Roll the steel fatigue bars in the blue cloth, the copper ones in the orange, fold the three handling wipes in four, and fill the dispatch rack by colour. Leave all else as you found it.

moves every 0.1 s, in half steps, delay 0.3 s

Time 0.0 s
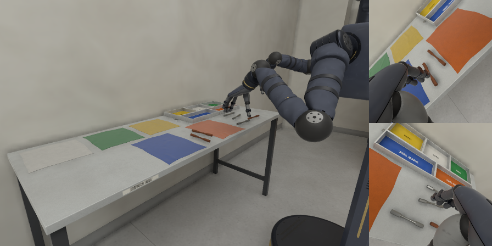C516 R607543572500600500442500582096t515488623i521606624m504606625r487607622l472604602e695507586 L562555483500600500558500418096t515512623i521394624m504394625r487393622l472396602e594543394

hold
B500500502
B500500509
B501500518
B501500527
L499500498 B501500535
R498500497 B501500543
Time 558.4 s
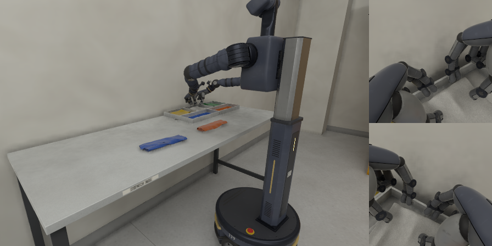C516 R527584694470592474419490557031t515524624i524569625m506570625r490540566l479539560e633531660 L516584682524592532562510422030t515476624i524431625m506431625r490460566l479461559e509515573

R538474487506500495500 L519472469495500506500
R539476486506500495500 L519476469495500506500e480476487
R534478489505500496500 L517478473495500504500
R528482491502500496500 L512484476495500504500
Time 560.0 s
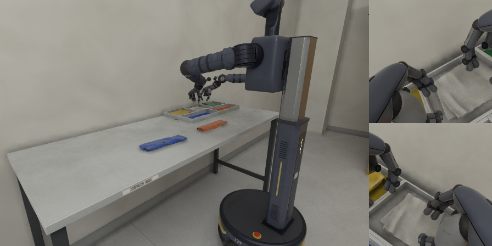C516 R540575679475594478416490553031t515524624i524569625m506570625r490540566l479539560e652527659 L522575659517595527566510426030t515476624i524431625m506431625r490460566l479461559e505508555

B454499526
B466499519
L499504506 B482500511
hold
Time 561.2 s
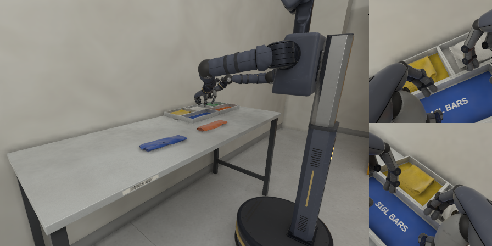C516 R546573645478594476410489542031t515524624i524569625m506570625r490540566l479539560e658527639 L531573623513595530575511435030t515476624i524431625m506431625r490460566l479461559e527508516

R507494480502506496500t500483500i500517500m500517500 L483492460494502502500t500517500i500483500m500483500
R511490472504508495500t500476500i500524500m500524500 L478488447491504502500t500524500i500476500m500476500
R510490470505508496500t500479500i500519500m500521500 L474488442491506502500t500524500i500474500m500474500
R510492470504508495500i500513500 L470488440491506502500t500520499m500479500e476468451
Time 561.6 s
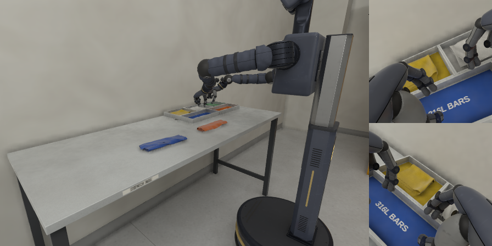C516 R546573644478595477410490543039t515520624i524574625m506574625r490540566l479539560e658527639 L529573621513595528574510434039t515480625i524426625m506426625r490460566l479461559e527507515

R512490469505510494500i500505500 L471490437488504501500t500513498
R512490466505510494500 L471486434488504501500i500496499
R511490462505510494500 L471486430488506501500
R510490460505508494500 L468488429488506501500
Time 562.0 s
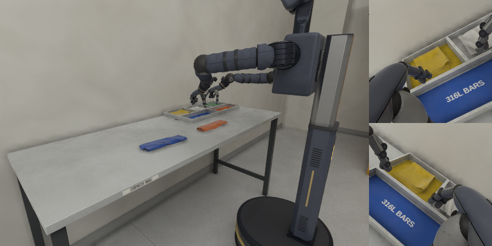C516 R548571638480596481413492549087t515496624i524598625m506598625r490540566l479539560e660528639 L523571608512597522572506431096t515508624i524397625m507396626r490460566l479461559e522502505

R510492463504508495500 L468490429491504502500e488472447
R508494464504508495500 L469492431492504503500
R507494465502506493500 L467490432492504503500
R505492464502504493500 L467492432494502502500
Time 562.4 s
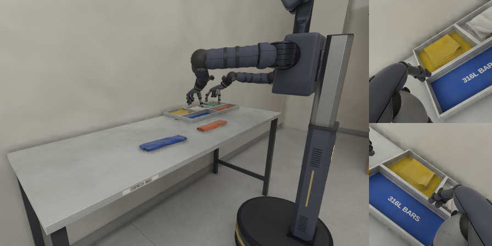C516 R551569630483598486416493555088t515495624i524598626m506598625r490540566l479539560e660528639 L517568592512598513569502428096t515512623i524394624m507394625r490460566l479461559e518497493

R501494462504504495500e481498494 L466494431497502502500
R499494458504504495500e475500493 L465494426497502502500
R498494457504506495500e471504491 L463494423495502504500
R496494454502504496500 L461498424
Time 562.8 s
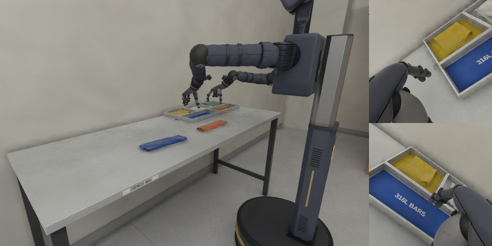C516 R553568623487599489419495558088t515495624i524598626m506598625r490540566l479539560e657530638 L509567577509599509568500427096t515512623i524394624m507394625r490460566l479461559e516493480

R493494453502504496500 L459496424497502502500
R492494452504504495500 L461496420
R489494448504504495500e474504492 L461496420497500502500e517490435
R488494447504504495500e456504480 L459496421495500504500e519488441
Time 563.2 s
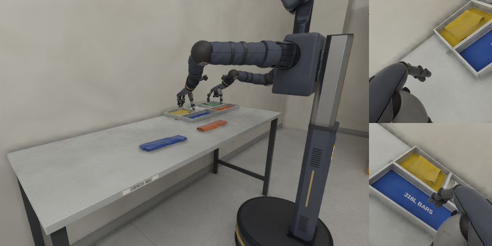C516 R552567613489599492421497561088t515495624i524598626m506598625r490540566l479539560e651531636 L501566560507600506567500426096t515512623i524394624m507394625r490460566l479461559e517491465

R488496447504504495500e452508476 L459496421
R488496447502504496500e454508474 L459498421497502502500
R488496447502504496500 L459496421497502502500
R488496450502502496500 L460496423
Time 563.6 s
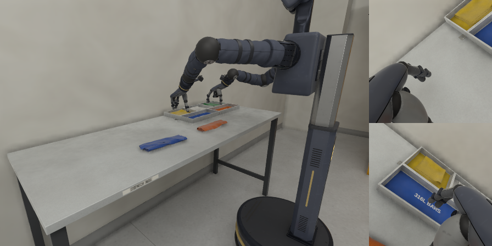C516 R550566602493600495423498563088t515495624i524598626m506598625r490540566l479539560e642532632 L492565543505600504566499425096t515512623i524394624m507394625r490460566l479461559e521489450

R487494452502502496500 L463498426497500502500
R487494452502504496500 L463498430
R487496452502504496500 L463498433497502502500
R487498455503502498500 L464498435
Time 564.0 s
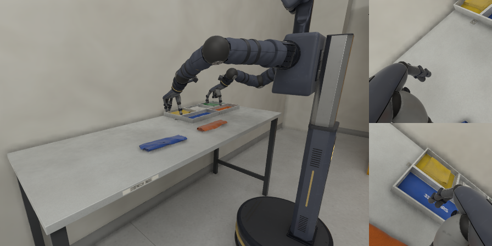C516 R547565591495600496424499565088t515495624i524598626m506598625r490540566l479539560e633533626 L483564525504600502566499425096t515512623i524394624m507394625r490460566l479461559e527489438

R486498458503502498500 L468498437
R489496461502502496500 L470496443498500501500
R494496465e471494477 L472496449497500502500
R495498469502502499500 L476496453
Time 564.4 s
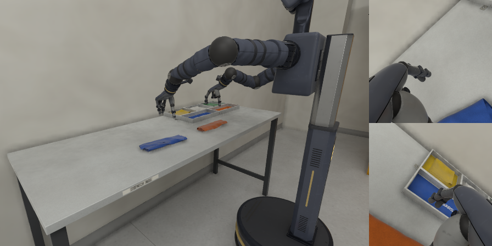C516 R544564581498600499426499567088t515495624i524598626m506598625r490540566l479539560e624534619 L475564511503600500565499424096t515512623i524394624m507394625r490460566l479461559e532491430

R494498475502502499500 L480498460498500501500
R497498485 L491500477
R501498494 L497500492
hold
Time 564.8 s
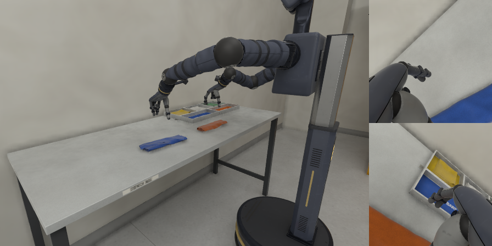C516 R543564574500600500427500568088t515495624i524598626m506598625r490540566l479539560e617534614 L470563500502600499565498424096t515512623i524394624m507394625r490460566l479461559e535492425

hold
hold
R500500500
R500504500 L500504500
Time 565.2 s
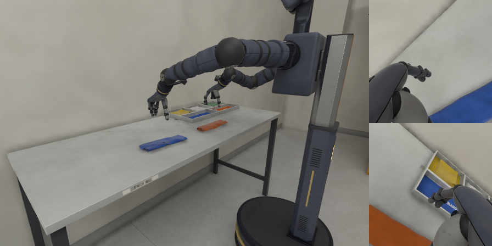C516 R543563572500600500427500568088t515495624i524598626m506598625r490540566l479539560e616534612 L469563498501600499565498424096t515512623i524394624m507394625r490460566l479461559e536492424

R500518500e498516501 L501516502e498512501
R501534502e498534501 L501534502e500532500
R500546503e500544500 L500546500e500544500
R498550501e502546499 L499552498e498542501
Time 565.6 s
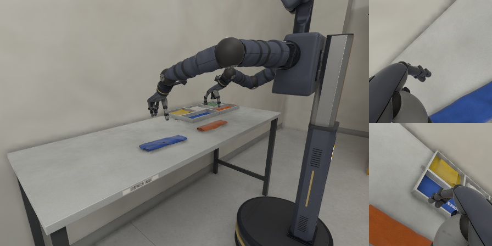C516 R542564572500600500427500568088t515495624i524598626m506598625r490540566l479539560e616534612 L469564498501600499565498424096t515512623i524394624m507394625r490460566l479461559e536492424

R500550500e500546497 L500548500e498542501
R502544499e499542498 L500542500e500544500
R502530499e496536501 L502530499e503542498
R500514500e496522501 L502514499e503526498
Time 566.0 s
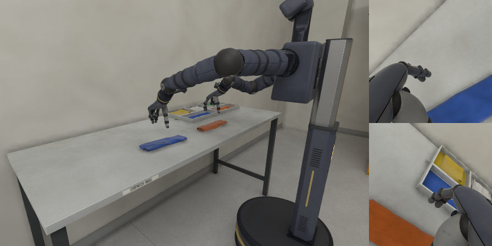C516 R542574572500600500427500568088t515495624i524598626m506598625r490540566l479539560e616542612 L469574498501600499565498424096t515512623i524394624m507394625r490460566l479461559e535500425

hold
hold
hold
hold
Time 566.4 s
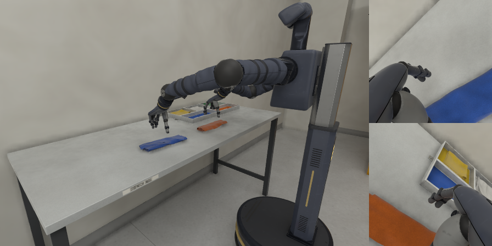C516 R542580572500600500427500568088t515495624i524598626m506598625r490540566l479539560e616550612 L469579498501600499565498424096t515512623i524394624m507394625r490460566l479461559e536508424

R500508500 L500508500
R500514500 L500516500
R501520502 L500520500
R501522502 L500522500
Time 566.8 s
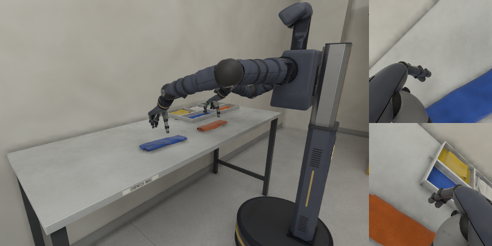C516 R542580572500600500427500568088t515495624i524598626m506598625r490540566l479539560e616550612 L469579498501600499565498424096t515512623i524394624m507394625r490460566l479461559e536508424

R503526500 L502524499
R502528499 L502526499
R500528500 L502528499
R500528500 L500530500501502502500
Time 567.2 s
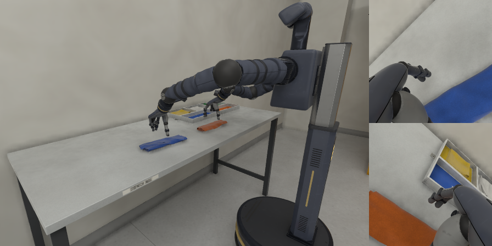C516 R542584572500600500427500568088t515495624i524598626m506598625r490540566l479539560e617552612 L469584498501600499565498424096t515512623i524394624m507394625r490460566l479461559e535508425

R501528502 L500528500
R501528502 L502528499
R501524502 L503524500
R503522500 L503524500
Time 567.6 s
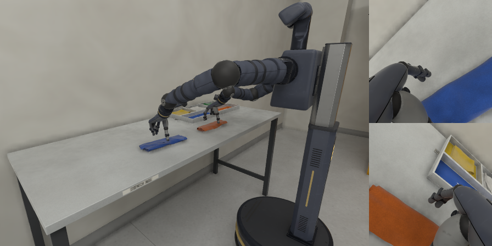C516 R543591572500600500427500568088t515495624i524598626m506598625r490540566l479539560e618554611 L469590498501600499564499423096t515512623i524394624m507394625r490460566l479461559e534509427

R502520499 L500520500
R500518500 L500516500
R500510500e498496501 L500508500
hold
